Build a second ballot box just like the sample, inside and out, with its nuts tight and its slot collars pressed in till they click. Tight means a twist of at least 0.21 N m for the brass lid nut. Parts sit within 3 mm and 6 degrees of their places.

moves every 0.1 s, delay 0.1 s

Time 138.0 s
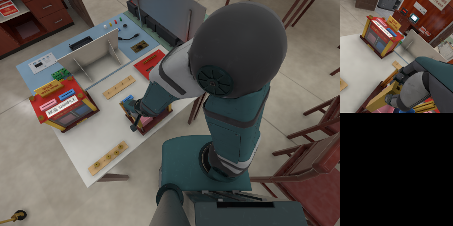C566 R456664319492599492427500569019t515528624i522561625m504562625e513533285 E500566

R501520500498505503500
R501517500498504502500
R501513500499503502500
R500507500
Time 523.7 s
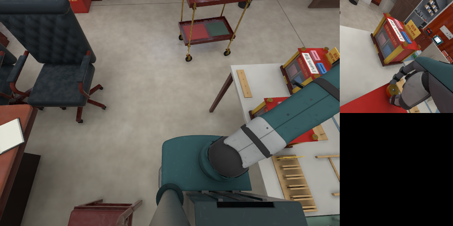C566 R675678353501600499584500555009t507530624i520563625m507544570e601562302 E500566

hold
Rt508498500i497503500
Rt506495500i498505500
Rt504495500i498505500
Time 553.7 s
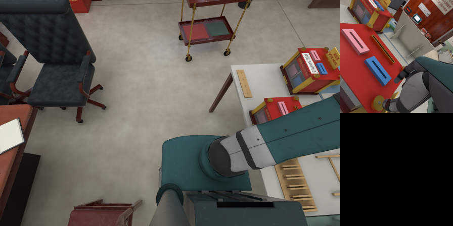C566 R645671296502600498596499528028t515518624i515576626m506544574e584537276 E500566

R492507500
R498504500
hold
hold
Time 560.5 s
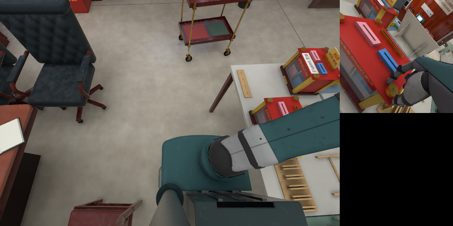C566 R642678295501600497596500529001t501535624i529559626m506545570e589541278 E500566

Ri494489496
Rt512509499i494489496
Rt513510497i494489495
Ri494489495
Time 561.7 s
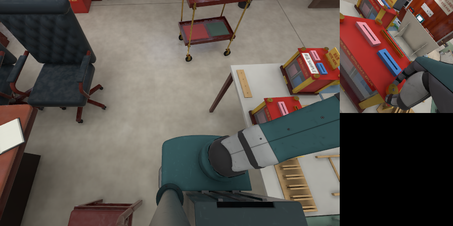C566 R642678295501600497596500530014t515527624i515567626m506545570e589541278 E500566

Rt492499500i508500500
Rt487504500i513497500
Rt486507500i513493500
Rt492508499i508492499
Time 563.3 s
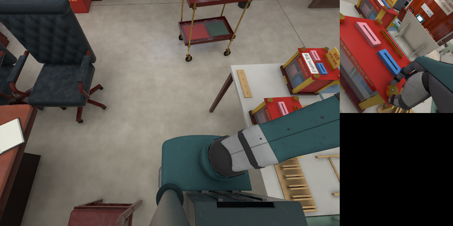C566 R642678296501600497595500530009t509530624i518564626m506545570e589541278 E500566

Rt506497500i498502500
Rt505495500i499505500
Rt503495500
Rt495498500i505502500
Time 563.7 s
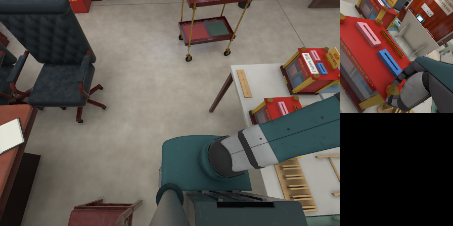C566 R642678296501600497595500530015t514526624i515568626m506545570e589541278 E500566

Rt488502500i511498500
Rt485506500i514494500
Rt489508500i510492500
Rt498509500i503491499
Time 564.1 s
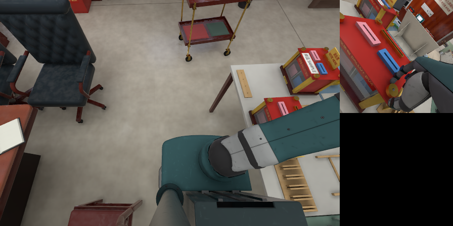C566 R642678295501600497596500529014t503527624i526566626m506545570e589541278 E500566

Rt507513499i496488497
Rt511515498i492485495
Rt512509499i493489496
Rt513508499
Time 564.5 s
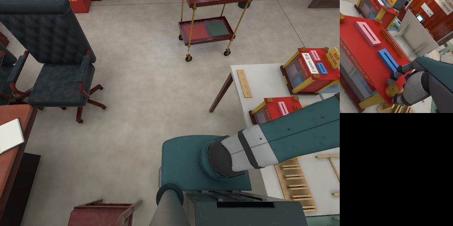C566 R642678295501600497596500529002t501535624i528559625m506545570e589541278 E500566

Rt513509498i494489496
Rt514510498i494489496
Rt515510497i493489495
Rt516511497
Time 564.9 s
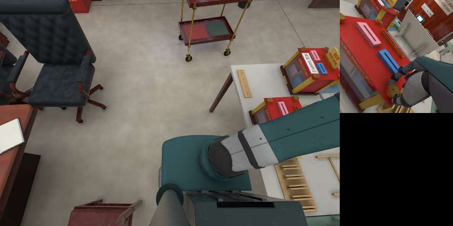C566 R642678296501600497595500530004t501533624i526560626m506545570e589541278 E500566

Rt516512496i494488495
Rt517513496
hold
Rt512498501i496502500
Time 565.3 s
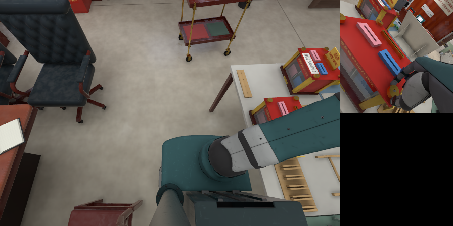C566 R642678296501600497595500530009t504530623i519563626m506545570e589541278 E500566

Rt511495501i496505500
Rt508496501i497505500
Rt499497500i503503500
Rt491500500i509500500
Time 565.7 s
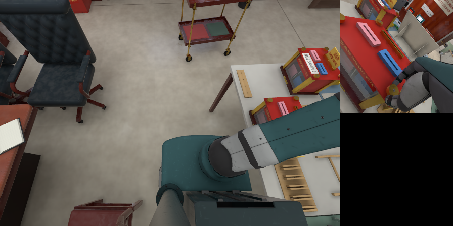C566 R642678296501600497595500530016t514526624i515568626m506545570e589541278 E500566

Rt486504500i513496500
Rt486507500i513493500
Rt493509499i506492499
Rt503512499i498489498
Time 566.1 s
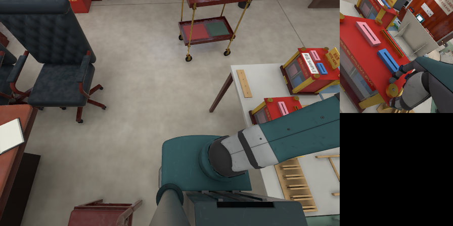C566 R642678295501600497596500529010t499529624i530564626m506545570e589541278 E500566

Rt511514498i493486496
Rt512513498i493485496
Rt512508499i494489496
Rt513508499i494489496
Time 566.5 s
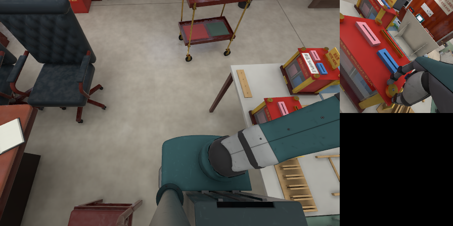C566 R642677295501600497596500529002t502535624i528559626m506545570e589541278 E500566

Rt513509498i493489495
Rt513510497i493489495
Rt514511496
Rt515512496i494488495
Rt515513496i495487495
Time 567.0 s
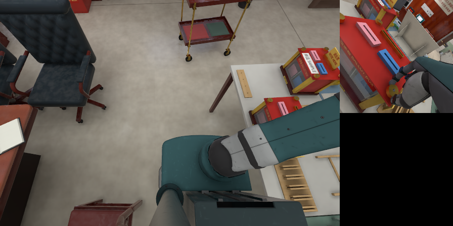C566 R642678296501600497595500530006t503532623i523561626m506545570e589541278 E500566

Rt516514496i496486495
hold
Rt511509498i498491497
Rt511500500i498500499
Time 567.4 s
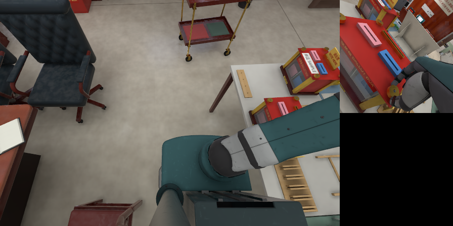C566 R642678296501600497595500530009t504530623i517563626m506545570e589541278 E500566

Rt511494501i498506500
hold
hold
hold
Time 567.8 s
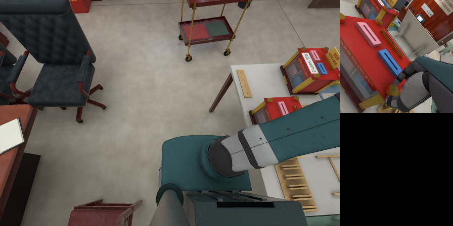C566 R642678296501600497596500530017t515524624i515569626m506545570e589541278 E500566

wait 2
Rm500500502
hold
Rm500500502
Rt500504501i500493500m500499503
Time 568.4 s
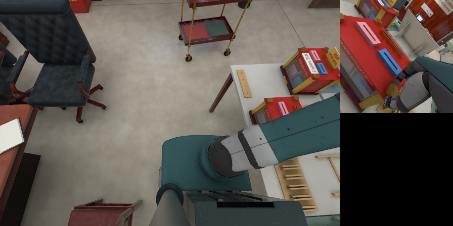C566 R642678295501600497596500529019t515524624i515570626m506544571e589541278 E500566

Rt500504500
Rt500505500i500493499
Rt500505500i500498499
Rt500501500i501495499
Rt500505499i501490498m500500499
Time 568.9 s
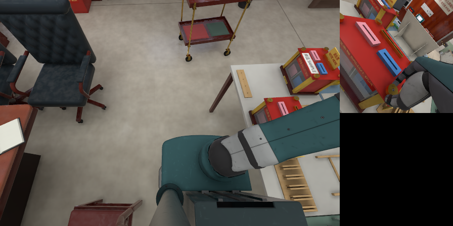C566 R642678295501600497596500529012t515528625i515565626m506543574e589541278 E500566

Rt501510497i502484496m500500497
Rt501514496i503482495
Rm500500497
Rm500500497
Rm500500497
Rm500500497
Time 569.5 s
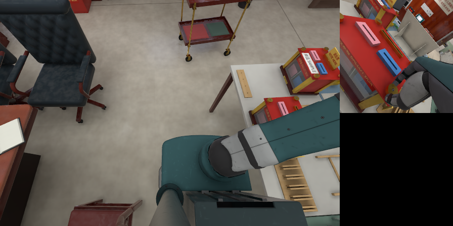C566 R642678295501600497596500529010t516529624i516564626m507544568e589541278 E500566

hold
Rm500500497
hold
Rm500500497
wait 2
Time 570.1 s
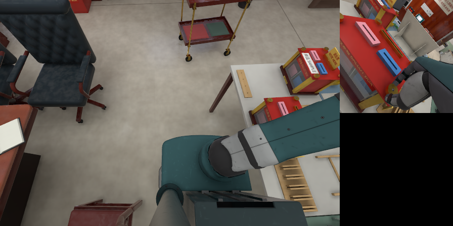C566 R642678295501600497596500529010t516529624i516564626m507544564e589541278 E500566

Rm500501499
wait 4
Rt501508498i501492498m500500501
Rt500496500i500504500m500500502
Rt498495500i502504500m500500503
Rt493497500i507502500m500500503
Rt487502500i512498500
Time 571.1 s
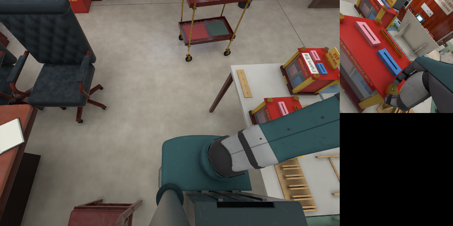C566 R642678295501600497596500529016t515525624i517568626m507545565e589541278 E500566

Rt485506500i513494500m500500502
Rt490508500i509492500
Rt500510500i501490499m500500502
Rt508513499i494487497
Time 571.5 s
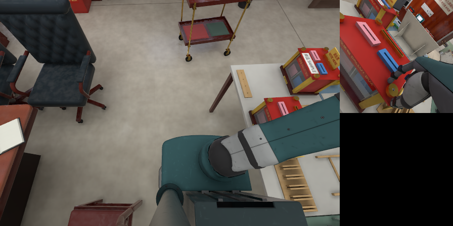C566 R642678295501600497596500529007t499531625i532561626m507544568e589541278 E500566

Rt512515498i492485495
Rt513509499i493488496
hold
Rt513509498i493488496
Rt514510497i493488495m500500501
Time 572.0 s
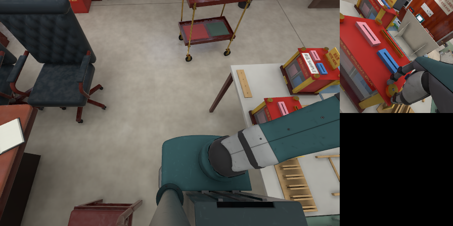C566 R642678295501600497596500529003t503534625i528559626m507545569e589541278 E500566

Rt514511496i492488494
Rt515513495
Ri494487495
Rt516515495
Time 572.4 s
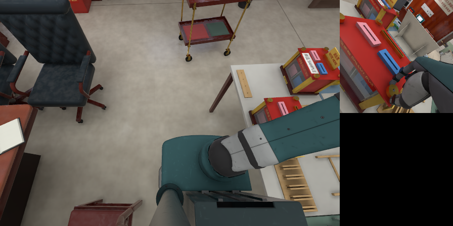C566 R642678296501600497595500530008t505531624i521562626m507544570e589541278 E500566

hold
Rt512498501i496502500
Rt512495501i496505500
Ri497507500
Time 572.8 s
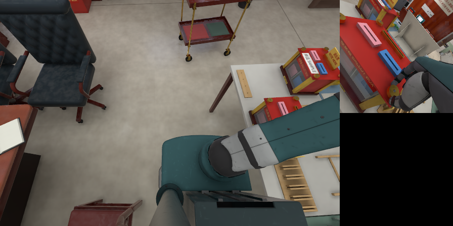C566 R642678296501600497595500530010t514529624i516564626m507545570e589541278 E500566

Rt497496500i503503500
Rt489500500i511499500
Rt484505500i515495500
Rt486508500i513493500
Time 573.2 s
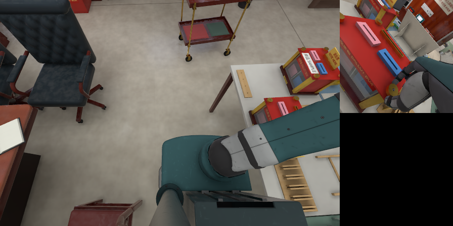C566 R642678295501600497596500530016t509525624i523568626m507545570e589541278 E500566

Rt495509500i505491499
Rt505512499i497488498
Rt511515498i492485496
Rt513510499
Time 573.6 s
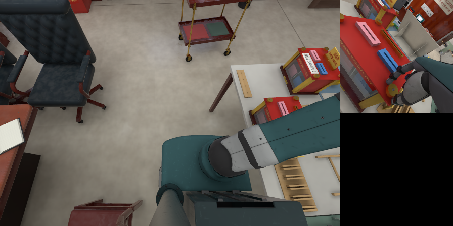C566 R642678295501600497596500529002t502535624i530559626m507545570e589541278 E500566

Ri493488496
Rt513509498
Rt513510497i493488495
Rt514511496i493488494
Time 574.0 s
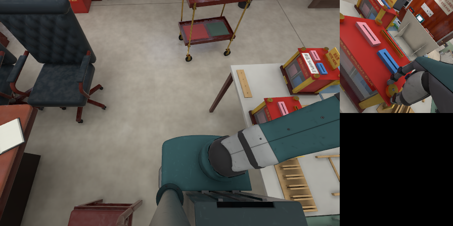C566 R642678296501600497596500530004t504533625i527559626m507545570e589541278 E500566

Rt514512496i492488494
Rt515513496i493487495
Rt515514496i494486495
hold
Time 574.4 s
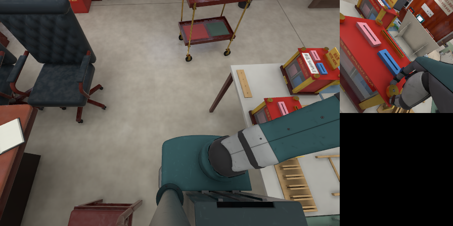C566 R642678296501600497595500530009t505530624i519563626m507545570e589541278 E500566

Rt512515496i499485495
Rt512509498i499492498
Rt512499500i498502500
Rt512495501i497506500
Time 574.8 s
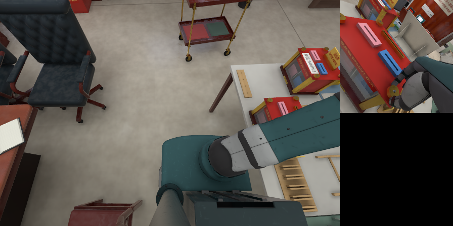C566 R642678296501600497595500530012t511528624i516565626m507545570e589541278 E500566

hold
Rt501497500i500502500
Rt499499500
Ri501500500
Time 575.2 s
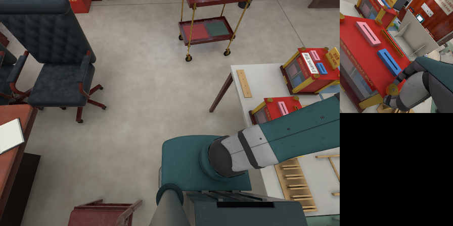C566 R642678295501600497596500530018t517524624i515569626m507545570e589541278 E500566

Rt500500501i499500500
Rt499500500i500500499m500500502
hold
Rm499500502
R500496500m499500502
R500491500
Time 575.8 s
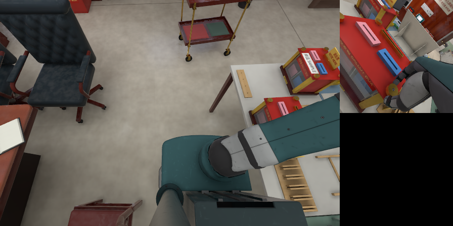C566 R642677295501600497596500529018t515524625i515569625m506544572e589541278 E500566

R500489500
R500489500m500499501
R500493500
R500497500
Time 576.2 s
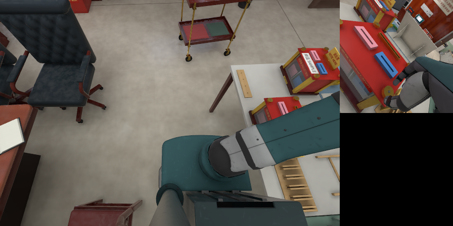C566 R642673295501600497596500529017t515524625i516569625m506544574e584538276 E500566

hold
hold
Rt500502500i505491500m499498491
Ri505482495
Ri504482494m500497492
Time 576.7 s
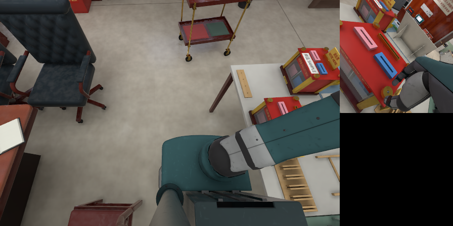C566 R642673295501600497596500529010t516526624i520560624m505542567e584538276 E500566

Ri501483493
Ri499484491
Ri498487491
Ri499492493
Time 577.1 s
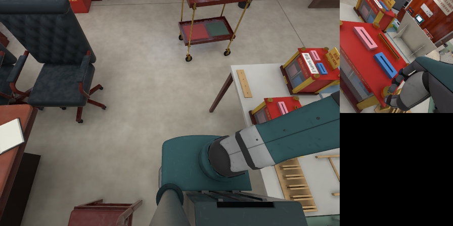C566 R642673295501600497596500529000t516526625i520538613m506540564e584538276 E500566

Ri499495494
Ri500497495
Ri500497495
Ri500497495
Ri500497495
R500498500i500498495
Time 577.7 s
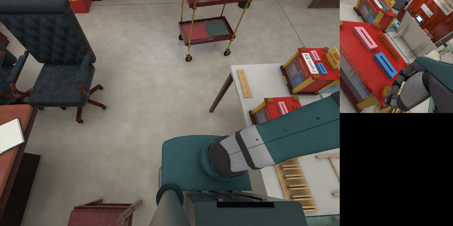C566 R642673295501600497596500529000t515525625i519532604m506540564e584538276 E500566

R501492500501502501500i500498495
R503487499503505503500i500499495
R508490497506512507500i500499495
R512496496509520511500i500499495
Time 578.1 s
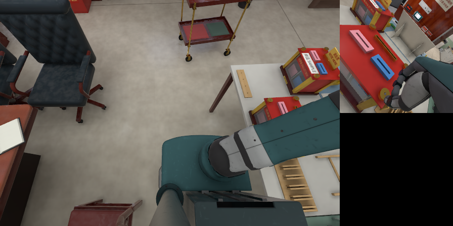C566 R643669295495600502598504520000t515525625i519531598m506540564e581536275 E500566

R515500495511524513500i500499494
R517502493510526513500i499499494
R517502491510527513500i499499494
R517501490509528512500i500500494
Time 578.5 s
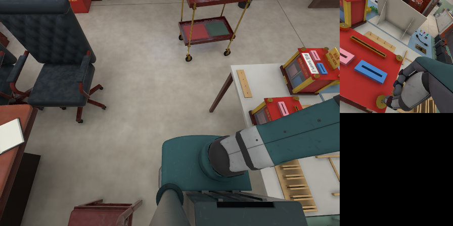C566 R649669294482596520597521489000t515525625i519530592m506540564e584537274 E500566

R517501489508528512500i500500494
R517500488507528512500i500500494
R517500487507529512500i500500494
R517500486506529511500i500501495
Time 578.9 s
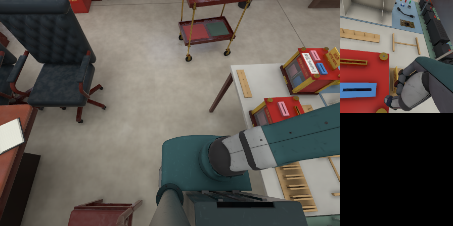C566 R657669290478588543575543450000t515526625i519530584m506540564e591541272 E500566

R517500485505529511500i500501495
R517501484504529511500i501502495
R517504483503530511500i501502495
R516511483502529510500i501502496
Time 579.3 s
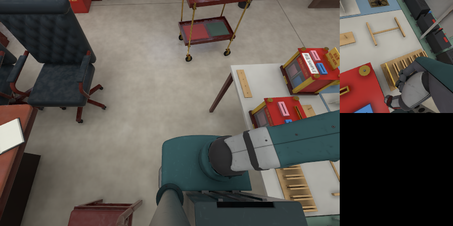C566 R665669284486581556537557427000t515526625i520532577m506540564e597546269 E500566

R514524483501527509500i500502496
R512536486501523508500i500502496
R507544491500514505500i500503496
R502549496i500503496
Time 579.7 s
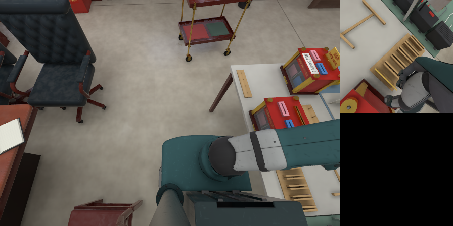C566 R670684278496580560505560420000t515526625i520535571m506540564e609558267 E500566

R500548500500501500500i500503496
R500542501
R500531500
R499519500i500501499
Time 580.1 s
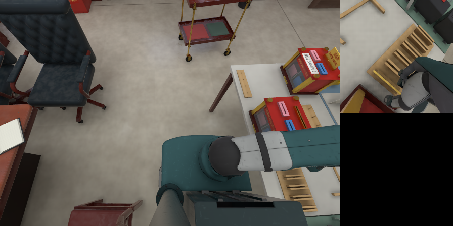C566 R670702278496580560504560420000t515526625i520538567m506540564e617570268 E500566

R499509500
hold
hold
hold
R500505500
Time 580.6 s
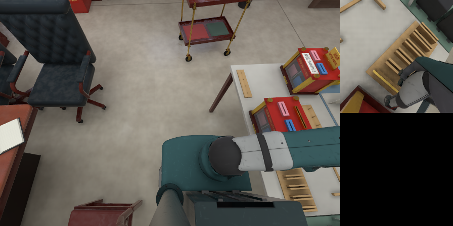C566 R670704278496580560504560420000t515526624i520539567m506540564e618572268 E500566

R500512500
R500519500500500499500t499499500
R500522501t499498500
R499522502
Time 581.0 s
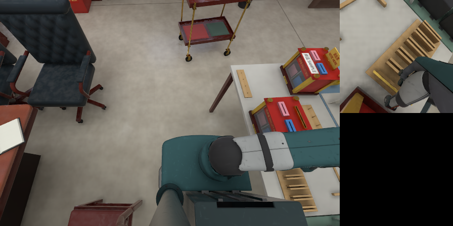C566 R670711278497580560504560420000t515525625i520539567m506540564e620577268 E500566

R500519503t500498500
R500515504t500498500
R499512503t500498500
R499506502
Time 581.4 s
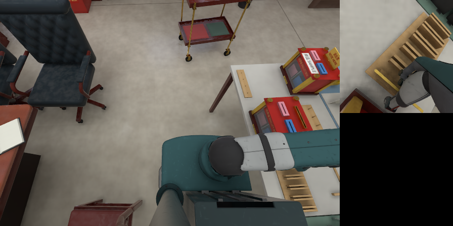C566 R670718279497580560505560420001t515523625i520539567m506540564e622582269 E500566

hold
hold
Rt500501500
Rt501486500
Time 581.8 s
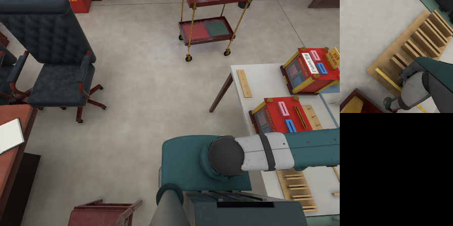C566 R670719280497580560505560420002t515522625i520539567m506540564e623583269 E500566

Rt500496500
Rt501517498
Rt500523498
Rt501524496
